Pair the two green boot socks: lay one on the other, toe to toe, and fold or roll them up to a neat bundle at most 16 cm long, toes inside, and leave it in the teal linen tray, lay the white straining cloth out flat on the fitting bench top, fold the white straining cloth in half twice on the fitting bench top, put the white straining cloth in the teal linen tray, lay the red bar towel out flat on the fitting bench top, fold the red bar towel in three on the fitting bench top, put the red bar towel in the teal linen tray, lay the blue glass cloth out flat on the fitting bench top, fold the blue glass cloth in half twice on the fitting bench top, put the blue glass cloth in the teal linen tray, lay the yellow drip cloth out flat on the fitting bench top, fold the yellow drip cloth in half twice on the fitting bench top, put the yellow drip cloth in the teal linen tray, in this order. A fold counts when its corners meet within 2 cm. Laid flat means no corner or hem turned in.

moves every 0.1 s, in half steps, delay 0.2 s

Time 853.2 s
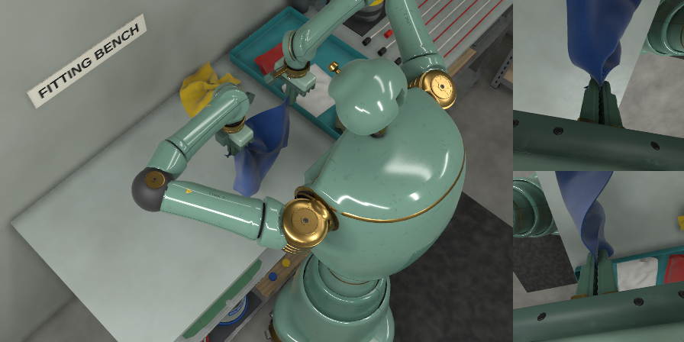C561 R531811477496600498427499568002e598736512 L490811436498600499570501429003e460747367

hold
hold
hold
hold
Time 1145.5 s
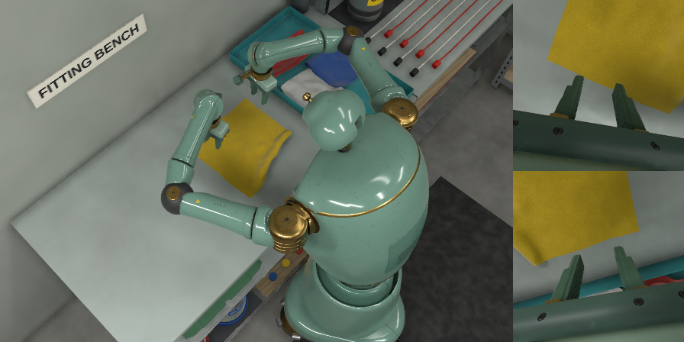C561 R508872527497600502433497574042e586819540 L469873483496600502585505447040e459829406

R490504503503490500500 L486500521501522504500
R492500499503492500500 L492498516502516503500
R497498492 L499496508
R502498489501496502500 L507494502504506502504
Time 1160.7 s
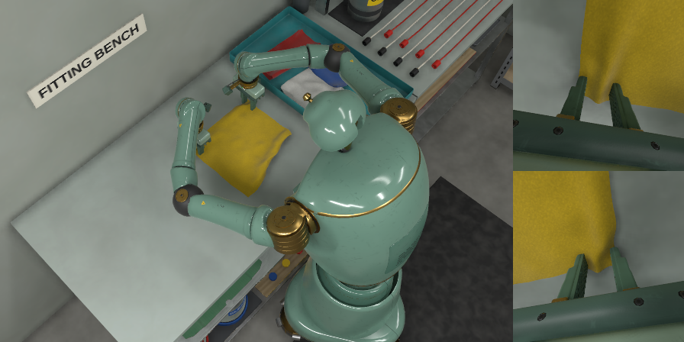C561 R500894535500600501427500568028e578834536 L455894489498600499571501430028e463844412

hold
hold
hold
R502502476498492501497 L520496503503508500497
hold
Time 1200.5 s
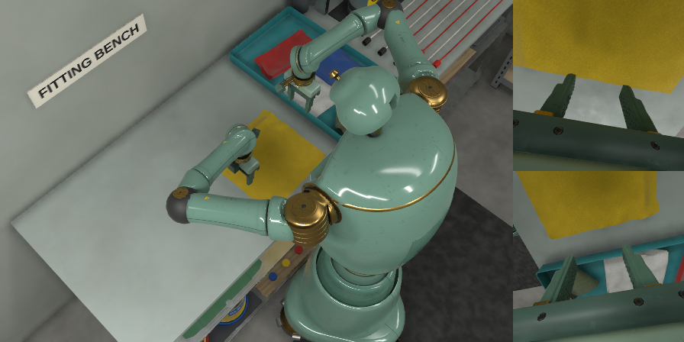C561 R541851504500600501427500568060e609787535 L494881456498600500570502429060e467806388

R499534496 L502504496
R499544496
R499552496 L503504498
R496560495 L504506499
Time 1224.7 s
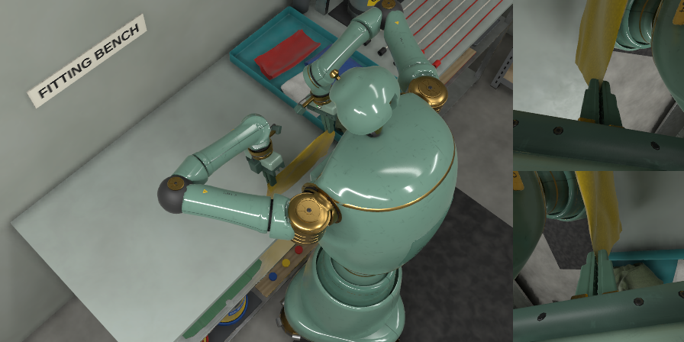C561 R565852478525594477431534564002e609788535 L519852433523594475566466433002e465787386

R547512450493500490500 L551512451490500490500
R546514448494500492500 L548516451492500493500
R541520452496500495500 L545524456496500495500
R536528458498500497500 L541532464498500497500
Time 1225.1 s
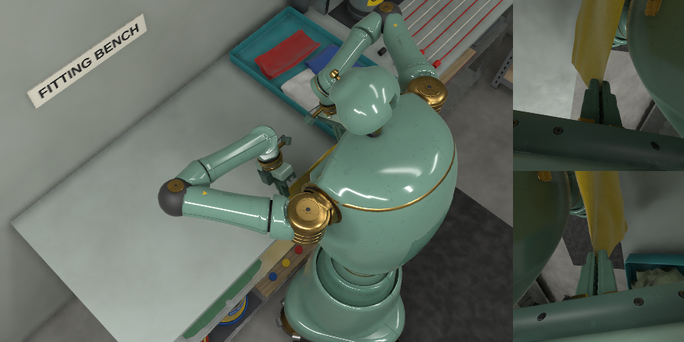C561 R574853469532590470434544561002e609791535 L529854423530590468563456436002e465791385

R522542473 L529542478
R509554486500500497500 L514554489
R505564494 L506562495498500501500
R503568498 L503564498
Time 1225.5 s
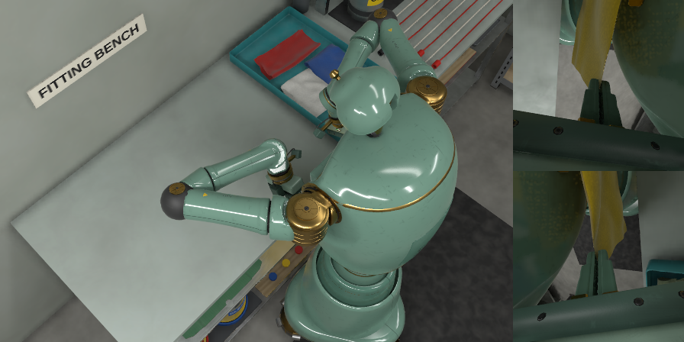C561 R582859461535588467436548560002e607798535 L536860416533588466562453437002e465798386

R498560504 L496554505
R488546514501500502500 L487542512
R473534528 L474532525
R460528537 L463528538e504514505
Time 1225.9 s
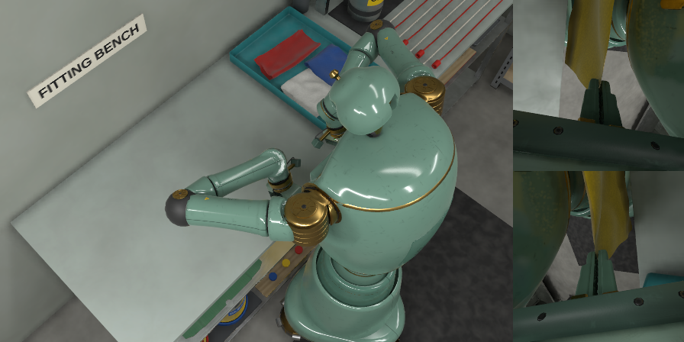C561 R581872461536587467436549560002e608807533 L536872416533588465562452438002e467807386

R456524541 L457524542501500502500
R456522541504500502500 L452522543502500503500
R456518538506500505500 L454520539505500506500
R456516535508500507500 L459520536506500508500
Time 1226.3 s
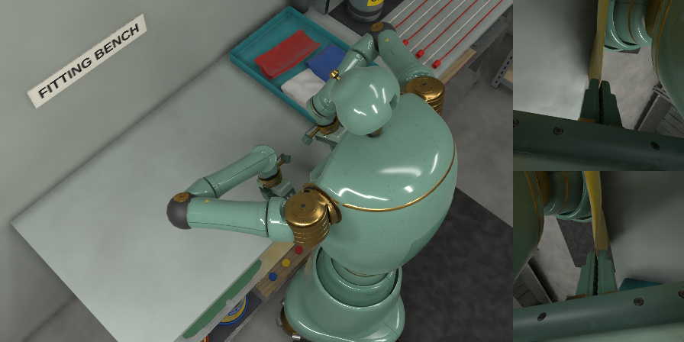C561 R574878469536587466436549560002e609809533 L528878424533588465562452438002e467809386

R458516537509500508500 L460518537509500508500
R457516540509500508500 L460518540509500508500
R457516540509500508500 L457514540507500510500
R459514538508500507500 L457512540506500508500
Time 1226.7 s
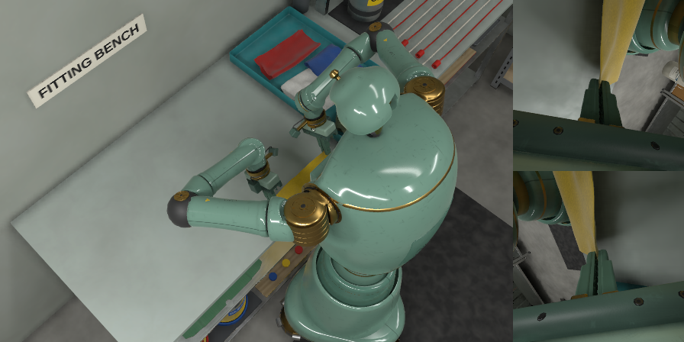C561 R564881478532590470434544561002e607808533 L518882433530590469563457436002e467809387

R462514539508500507500 L459514538506500508500
R463514538506500505500 L460516537506500508500
R462514539505500504500 L460516537
R459514538505500504500 L462516536502502503500
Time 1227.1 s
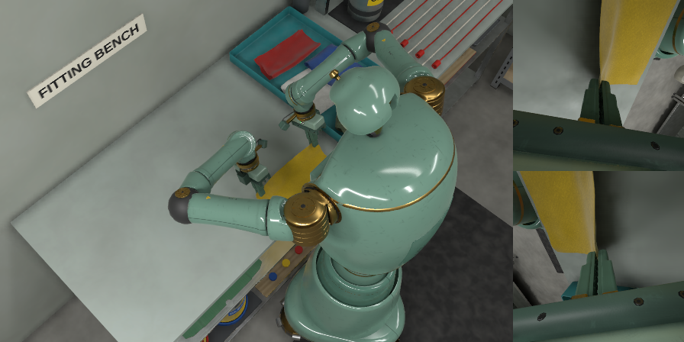C561 R554884488527593474432537563002e605808532 L509884442525593473566463434002e468809390

R461512534504498502500 L462514536502502503500
R464512532504498502500 L463510538505502504500
R464512532504498505500 L465510536504504502500
R460512530 L469512536504504502500
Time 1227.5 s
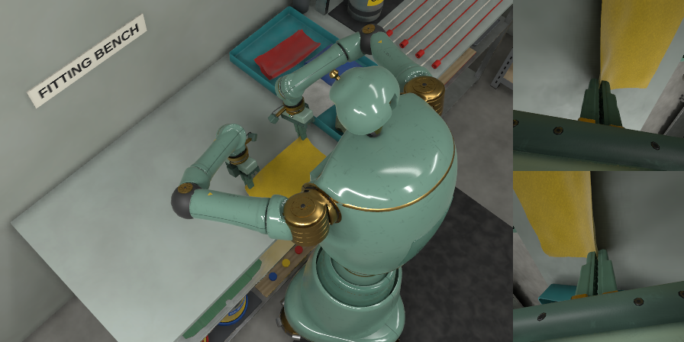C561 R545887496526594477431535564002e601809531 L500887451523594475566466433002e469810394

R465512524502496503500 L477510532504504502500
R471510514502494503500 L485508526504506502500
R479506506 L496506518
R488502497500494503500 L507502512503508500500
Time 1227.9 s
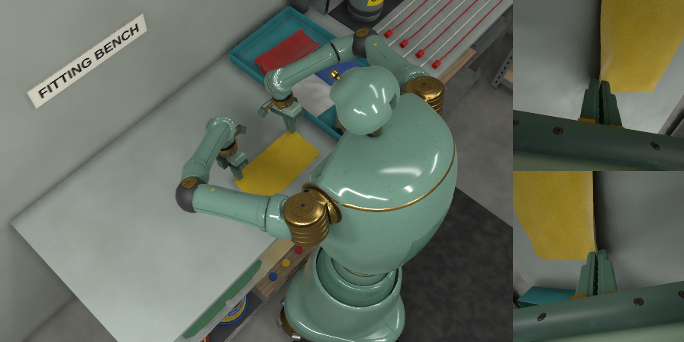C561 R536889505524595478431533564002e596811529 L491890460522595477566468432002e472812399

hold
R503496478 L526496498
hold
R505496474
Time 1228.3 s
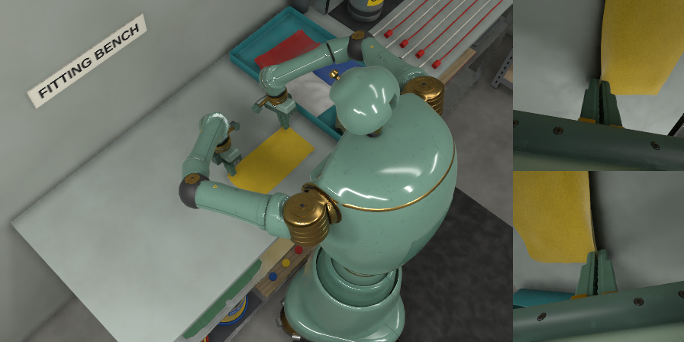C561 R532891509523595479431531565002e593812527 L486891464521595477567469432002e473813402

L528494494
hold
R505494474500490503515 L528494494503510498514
R504494475501490504506 L528494497506508501506
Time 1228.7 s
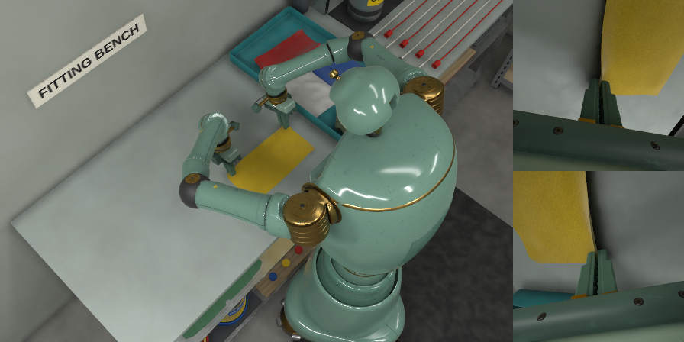C561 R532891510523595479431531565002e593812527 L486892464520595478567470432002e473813402

R502492479504492505520 L526494501507508502520
R498492484506492508500 L520492503509510506500
R495492486508492511533 L518490504512508509514
R493492488510494513500 L512490506513506510500
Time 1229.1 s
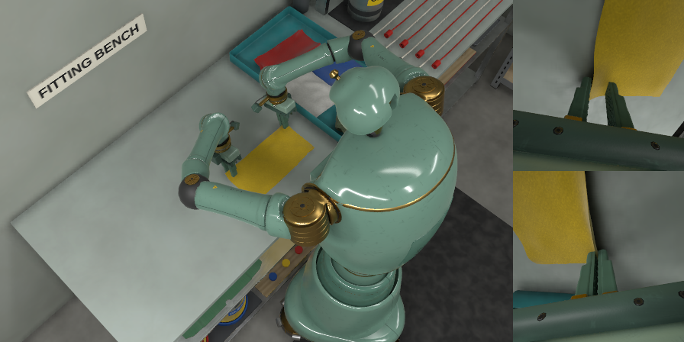C561 R531891510520596482430527566011e593811527 L486891465518596480568473432022e473812401

R493492490510494513500 L510490507512508509500
R491492492507494510500 L510490510510508507500
R491492492506494508504 L510492510510506507504
R493492488506494508500 L510492507509506506500
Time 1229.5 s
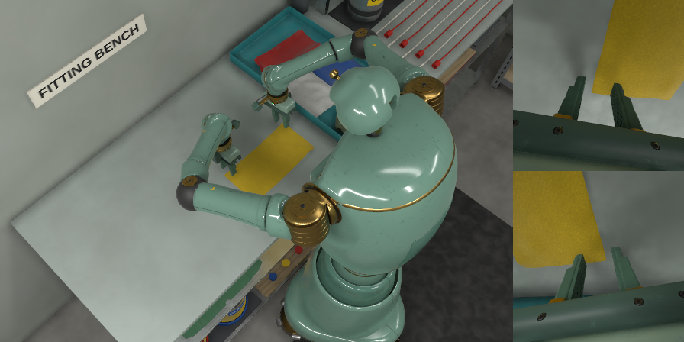C561 R529890513512599489428516567035e595811528 L483890467510599488569484430035e472811400

R496494485506494508500 L514492505506506505500
R496494485 L517494502505506504500
R498496484502494503500 L518496501504508502500
hold
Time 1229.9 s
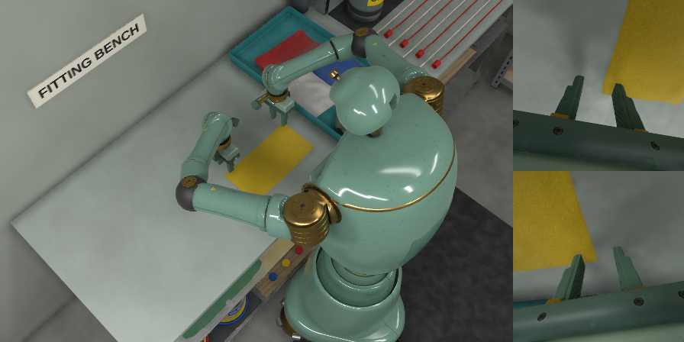C561 R527889515508600494427509568039e596810529 L481889470505600493570491430039e471811399

L522496496502506499504
hold
L524496495502506499497
hold
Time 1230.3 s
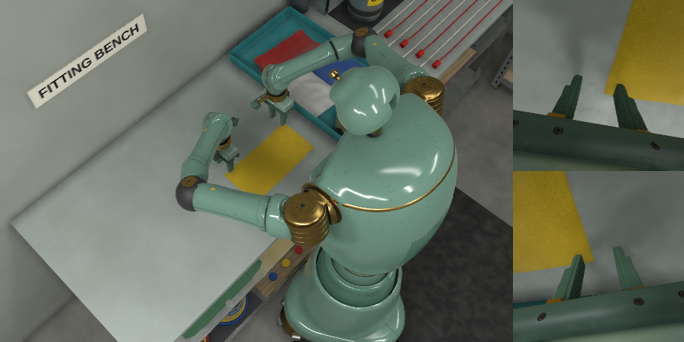C561 R526889515507600495428508568039e595810529 L480889470504600494570492429043e471811399

hold
R504484479498494501503 L523484498
R504470479500494503506 L525470496503508500506
R507456480 L526454491
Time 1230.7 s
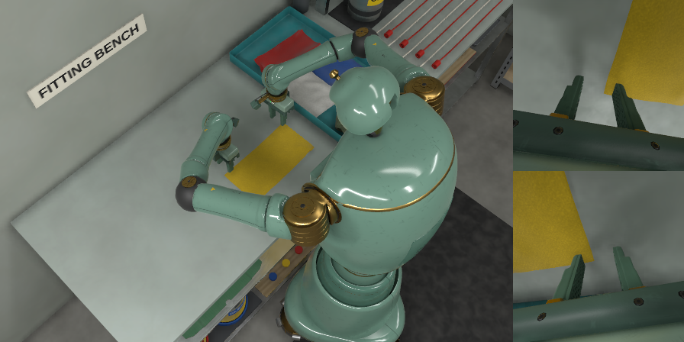C561 R526889516507600495428508568041e595810529 L480889470504600494571493430040e471811399

R510448477500494503505 L526444485501506502504
R516440471 L530438480501506502500
R524436465500496500504 L536436475500506500505
R531436462 L540440467500504500500
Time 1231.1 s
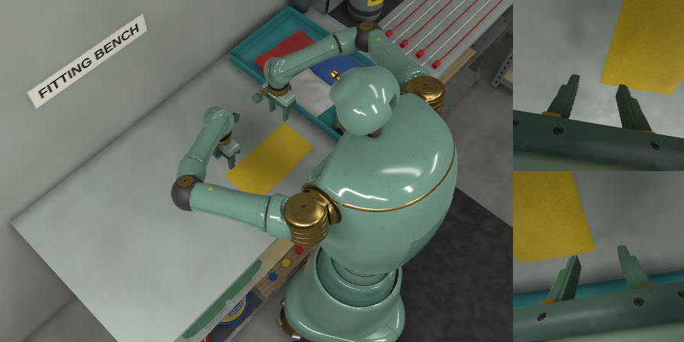C561 R527880516505600496428507569050e598806531 L481880469503600495571495430050e469806397

R539438458500496500504 L544444462500504500503
R544446455 L546450458
R543456458500498497500 L543458458499502498500
R538470461 L537470462
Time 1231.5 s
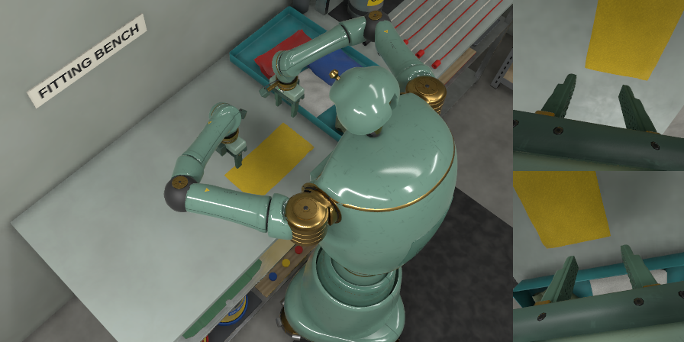C561 R533867510504600496428506569058e602797533 L487867463502600496571496429058e467798392

R532480469499498498500 L530480473
R518490481 L520490483
R507498490499500498505 L510496493500500500505
hold
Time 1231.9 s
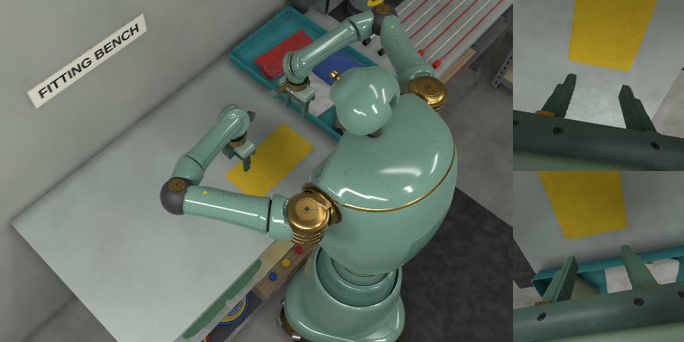C561 R540861504505600496427506569058e607792535 L493861456503600496570495429058e465793388

R502500496502500499497
L503502498500500500497
R502500496
L503500498
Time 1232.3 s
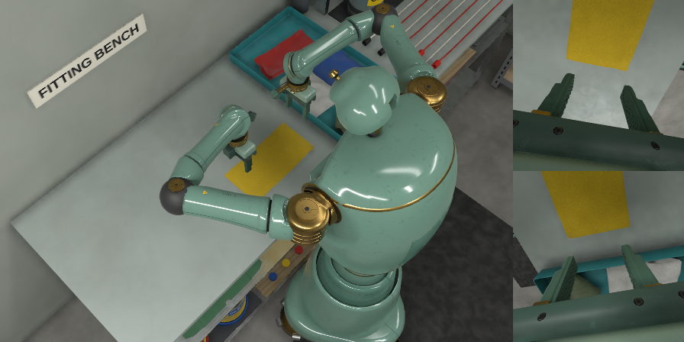C561 R540861504505600496427507569060e607792535 L493861456503600496570495429063e465793388

hold
hold
R494504499501494502500 L510502497500496503500
R487506500500488503500 L518506494501488502500
R478510501500480503500 L528510491501480502500
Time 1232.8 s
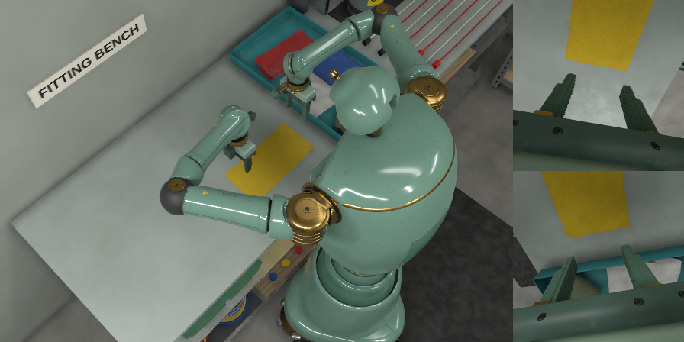C561 R540861504505600496427507569060e607792535 L493861456503600496570495429060e465793388

R473512500500474503500 L533512488502476503500
R469514498501470504500 L537512490502472503500
R468516497499468506500 L540512493502468503500
R468516497499466506500 L541514494502466503500
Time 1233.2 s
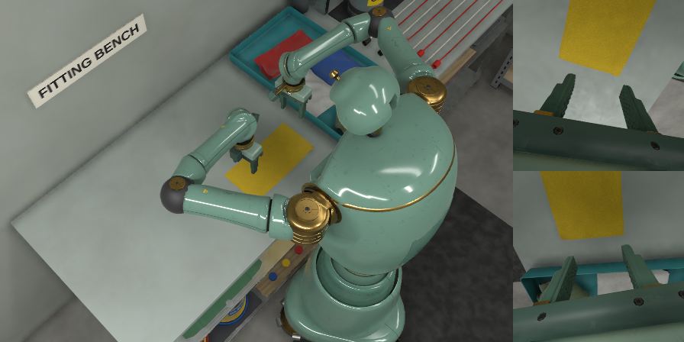C561 R536863505504600496419506558060e604795534 L498863455502600497579497439060e465793389

R468516497499466506500 L539514496504466502500
R468514494500466507500 L538516497504466502500
R470514490500466507500 L536518501502468503500
R472514486499466506500 L536516505502468503500
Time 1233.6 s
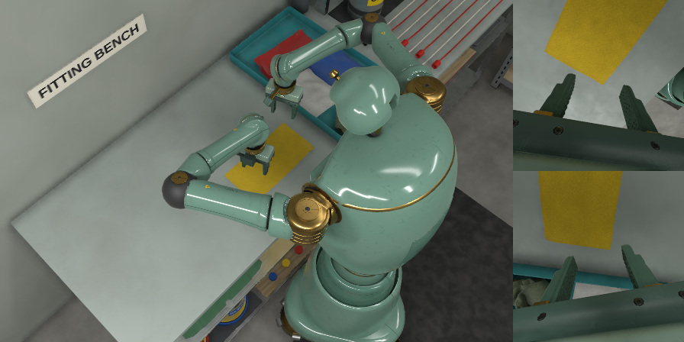C561 R528866506502600496407503536060e599799532 L506865454500600500592499460060e466793392

R476512481498466504500 L536514508502466503500
R478512474498466501500 L534514512504466502500
R478514471498464501500 L534514515503466500500
R480514470497464502500 L533516518503466500500
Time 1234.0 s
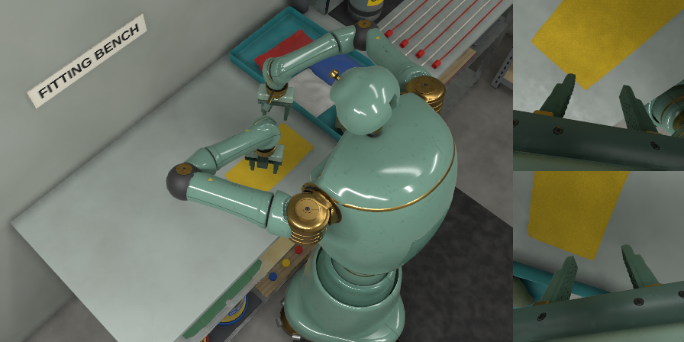C561 R522869504500600494401500511060e594804530 L513869455498600501599502484060e469793399

R482512466496464501500 L533518518503468500500
R483510460496464501500 L530518517503468500500
R483510458496464501500 L526516515503466500500
R484512459497462502500 L526516515506466501500
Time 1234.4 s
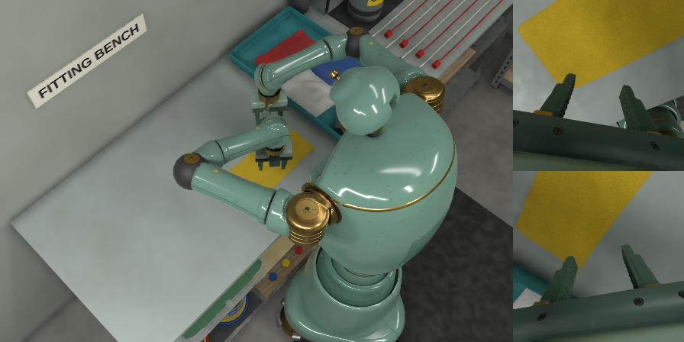C561 R517873500502600492401500486060e588808526 L519872459497600503600502510060e472794407

R488512461497462502500 L526516515504466502500
R492514463496462501500 L524518515503466500500
R495514466496462501500 L521518514500468500500
R496516465498462501500 L520522513500468500500
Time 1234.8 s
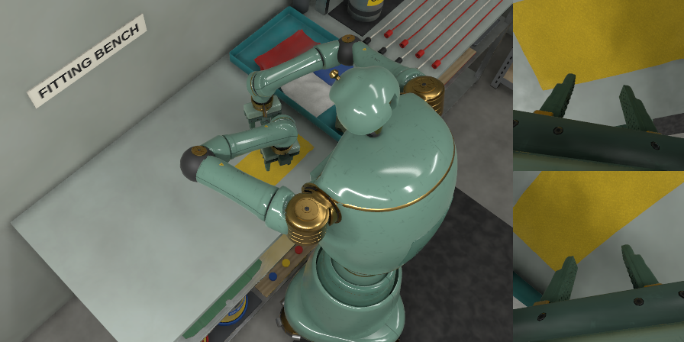C561 R513876495504599489408500462060e583811522 L524876463496600504594502535060e476796413

R497514462498462501500 L517522512501468502500
R498514464498464501500 L516522511501468502500
R501512464498468501500 L514518509500472500500
R502510469498474501500 L512514506500480500500
